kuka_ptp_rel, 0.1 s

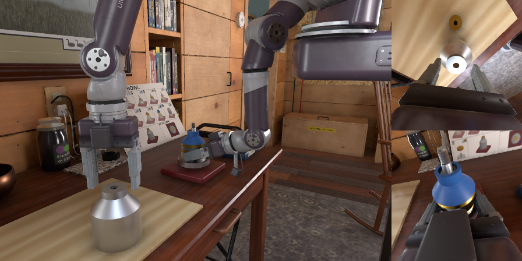R joints -51 79 41 65 50 -71 4, 449 38 828, 93 0 -37, 0 -100 0, 79. L joints 36 47 35 77 1 21 81, 392 428 892, 0 -1 -100, -88 -47 0, 72. Torso joints 835. Base. Camera 12 752 1103, 50 -83 -23, -86 -52 -1

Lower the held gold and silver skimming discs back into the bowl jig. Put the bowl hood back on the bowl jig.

R: GRIP(68.0)
L: PTP_REL {A1 0.03, A2 0.86, A3 0.03, A4 -0.55, A5 0.02, A6 -0.34, A7 -0.05}
